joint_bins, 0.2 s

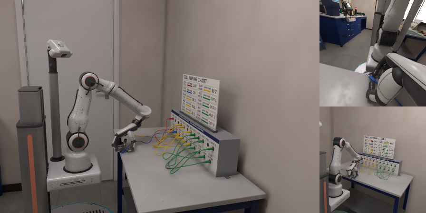R joints -4 6 121 -49 118 168, 326 -66 -2, -9 -41 -91, -98 22 0, 9, tips 24 45 155, 25 88 157, 9 62 105, -14 57 93, -31 56 84. Torso joints 284. Base. Camera 16 -1390 573, 37 91 -20, 93 -37 4

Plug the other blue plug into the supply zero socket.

128 128 128 128 128 128 3 128 132 128 129 124 128 128 128 128 128 128 128 128 128 128 128 128 128 128
